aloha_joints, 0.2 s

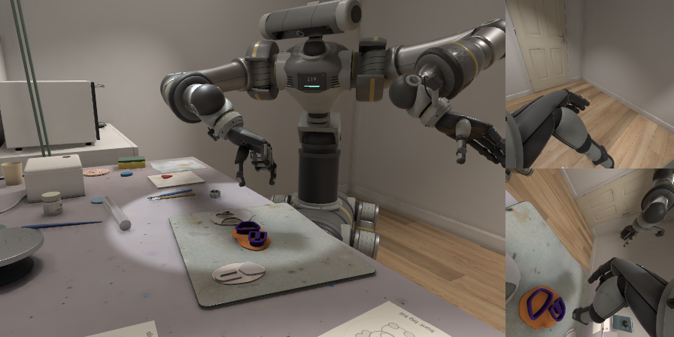R joints 112 32 -85 79 112 -49 -87, 772 -26 117, 46 20 -86, -36 93 2, 31, tips 13 9 105, 13 69 105, 6 36 63, -8 34 56, -18 33 50. L joints 145 55 -128 109 -131 99 3, 706 396 176, 64 27 -72, 38 -93 -1, 81, tips 13 10 103, 18 -89 104, 3 -90 105, -11 -90 102, -24 -88 86. Torso joints 124. Camera 1479 191 325, -92 -30 -24, -30 95 0
[2.531, 0.955, -2.229, 1.909, -2.282, 1.723, 0.046, 1.00, 0.013, 0.010, 0.103, 0.018, -0.089, 0.104, 0.003, -0.090, 0.105, -0.011, -0.090, 0.102, -0.024, -0.088, 0.086, 1.956, 0.567, -1.479, 1.376, 1.957, -0.860, -1.525, 0.39, 0.013, 0.009, 0.105, 0.013, 0.069, 0.105, 0.006, 0.036, 0.063, -0.008, 0.034, 0.056, -0.018, 0.033, 0.050, 0.124]

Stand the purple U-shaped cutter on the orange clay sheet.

[2.531, 0.955, -2.228, 1.909, -2.282, 1.724, 0.047, 1.00, 0.013, 0.010, 0.103, 0.018, -0.089, 0.104, 0.003, -0.089, 0.105, -0.011, -0.090, 0.102, -0.024, -0.088, 0.086, 1.978, 0.635, -1.476, 1.489, 1.940, -0.863, -1.461, 0.39, 0.013, 0.009, 0.105, 0.013, 0.069, 0.105, 0.006, 0.036, 0.063, -0.008, 0.034, 0.055, -0.018, 0.033, 0.049, 0.124]
